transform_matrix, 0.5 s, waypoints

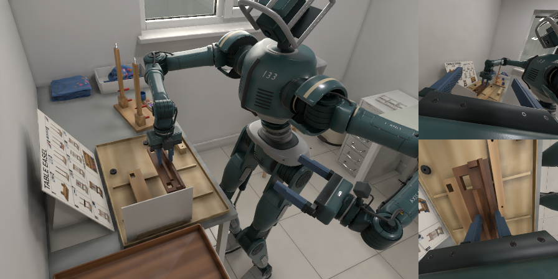R 430 -61 145, 0 0 -100, -100 9 0, 29. L 302 380 400, 35 -93 14, -94 -35 0, 110. Base. Camera 750 706 876, -43 -66 -61, -86 51 6
right matrix: -0.091 -0.996 0.001 0.430 -0.996 0.091 -0.004 -0.061 0.004 -0.001 -1.000 0.145; gripper: 0.029
left matrix: -0.048 -0.937 0.345 0.302 0.127 -0.349 -0.929 0.380 0.991 -0.001 0.136 0.400; gripper: 0.110
base: 0.000 0.000 0.000

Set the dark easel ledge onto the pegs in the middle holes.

right matrix: -0.082 -0.997 -0.003 0.398 -0.997 0.082 0.002 -0.140 -0.002 0.004 -1.000 0.307; gripper: 0.000
left matrix: -0.048 -0.937 0.345 0.302 0.128 -0.348 -0.929 0.380 0.991 -0.001 0.137 0.403
